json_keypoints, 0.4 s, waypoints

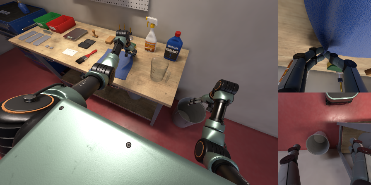R 545 -237 859, 0 0 -100, 0 100 0, 126, tips 0 -75 146, 12 74 147, -12 74 147. L 759 401 943, 47 2 -88, -12 99 -4, 0, tips 0 8 142, 12 -10 145, -12 -8 144. Camera 119 31 1488, 48 23 -85, 43 -90 0
{"right": {"points": [545.4, -237.1, 979.2, 545.0, -310.3, 859.3, 545.1, -164.2, 859.1], "thumb": [0.0, -74.9, 145.6], "index": [11.5, 73.6, 146.7], "middle": [-11.5, 73.6, 146.7]}, "left": {"points": [702.6, 398.2, 1048.8, 757.8, 410.5, 942.5, 760.2, 390.6, 943.4], "thumb": [0.0, 7.7, 142.5], "index": [11.5, -9.6, 144.9], "middle": [-11.5, -7.5, 144.1]}}

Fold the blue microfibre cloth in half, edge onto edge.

{"right": {"points": [543.8, -237.8, 979.6, 543.6, -311.0, 859.7, 543.8, -164.9, 859.5]}, "left": {"points": [687.2, 440.6, 1083.9, 752.8, 470.9, 987.6, 756.8, 451.4, 986.3], "thumb": [0.0, 8.9, 143.7], "index": [11.5, -7.8, 144.7], "middle": [-11.5, -7.6, 145.0]}}
